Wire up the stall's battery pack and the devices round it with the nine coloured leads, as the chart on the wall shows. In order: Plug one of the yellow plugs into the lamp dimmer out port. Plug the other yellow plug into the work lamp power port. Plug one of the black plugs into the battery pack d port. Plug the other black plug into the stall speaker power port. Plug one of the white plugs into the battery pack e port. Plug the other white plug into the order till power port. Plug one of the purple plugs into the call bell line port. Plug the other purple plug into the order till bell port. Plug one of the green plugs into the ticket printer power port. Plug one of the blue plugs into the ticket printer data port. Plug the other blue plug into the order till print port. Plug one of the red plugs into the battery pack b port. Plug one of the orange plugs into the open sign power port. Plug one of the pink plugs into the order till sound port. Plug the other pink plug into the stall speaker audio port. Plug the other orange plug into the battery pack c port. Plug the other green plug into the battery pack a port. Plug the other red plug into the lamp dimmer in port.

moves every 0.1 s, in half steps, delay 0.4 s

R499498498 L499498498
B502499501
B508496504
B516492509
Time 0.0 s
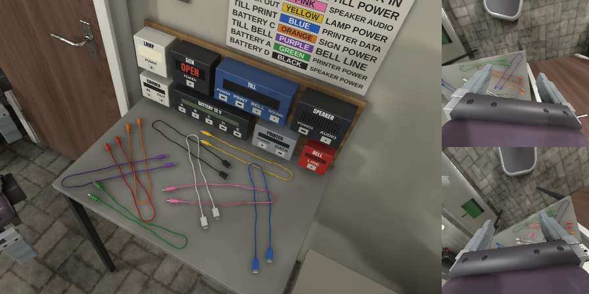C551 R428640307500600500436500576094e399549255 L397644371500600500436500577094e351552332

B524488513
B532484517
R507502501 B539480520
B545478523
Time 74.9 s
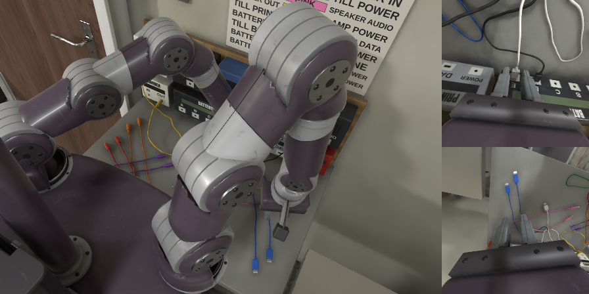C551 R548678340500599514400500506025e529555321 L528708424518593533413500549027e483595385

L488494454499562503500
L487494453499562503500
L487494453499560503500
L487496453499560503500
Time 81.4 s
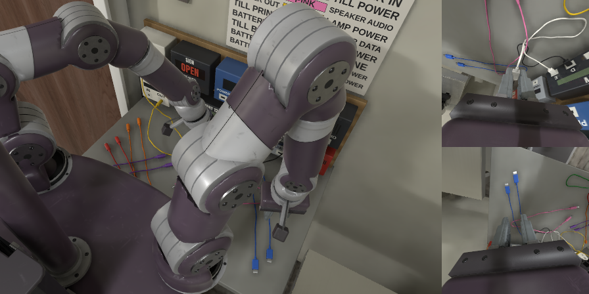C551 R548678340501599514400500506025e529555321 L513690398538593503492500600016e453584372

L488482539500452500500e511484508
L488480542501450502500e497500499
L487478549501444502500
L493476557503442501500
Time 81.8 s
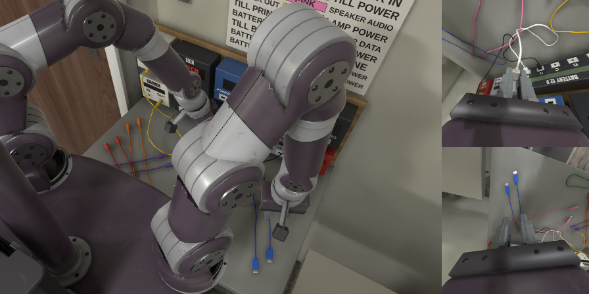C551 R548678340501599514400500506025e529555321 L512685409533593518451500587016e458576375

L503478563503446501500
L513488561503464501500
L522498554502484499500
L519504538
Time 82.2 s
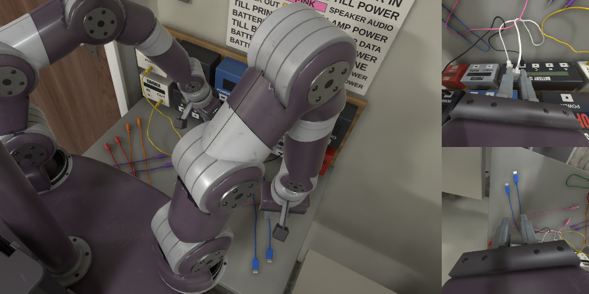C551 R548678340501599514400500506025e529555321 L510680419523593529421500561016e457577375

R497498499 L510502520
L504498509500500500500
L502498504
hold
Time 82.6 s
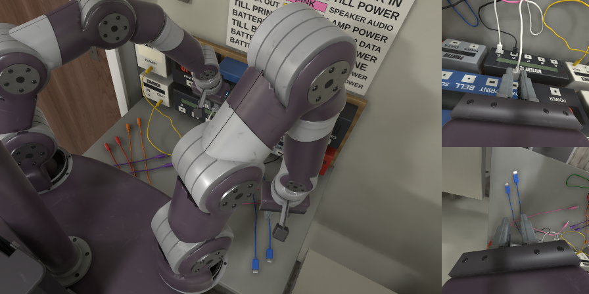C551 R548678340501599514400500506025e529555321 L514680430517593533411500547016e461581380

L498500501
hold
hold
hold
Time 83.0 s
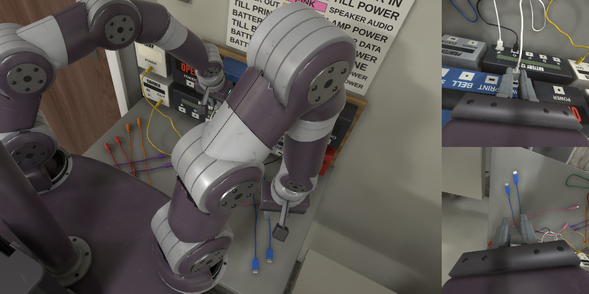C551 R548678340501599514400500506025e529555321 L515680432517593533411500546016e462582381

hold
hold
hold
hold
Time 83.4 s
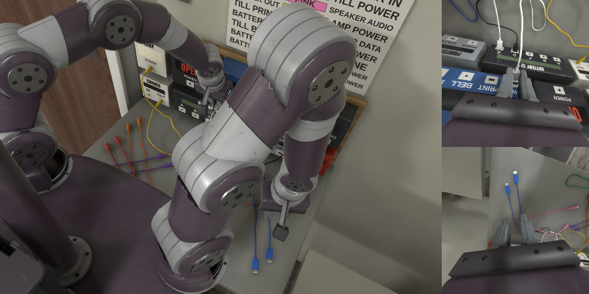C551 R548678340501599514400500506025e529555321 L515680432517593533411500546016e462582381

hold
L498498501
L498498505502500499500
L496498509
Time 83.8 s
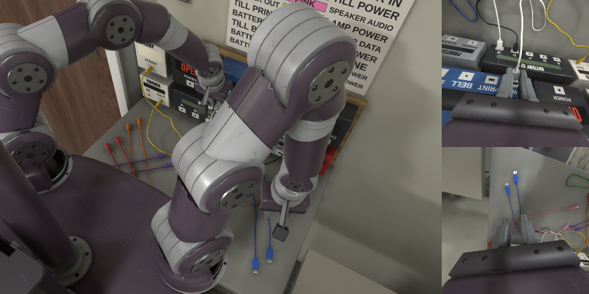C551 R548678340501599514400500506025e529555321 L515680432517593533411500547016e462582381

L496498511502502499500
L496498511
L498498510501500497500
L503498510
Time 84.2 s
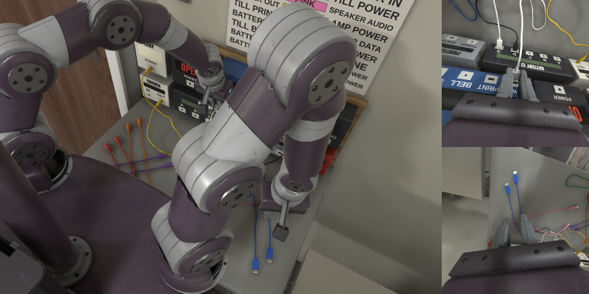C551 R548678340501599514400500506025e529555321 L515680433517593534411499547016e462582382

L504498509
L504498509
L505498511
L506498513
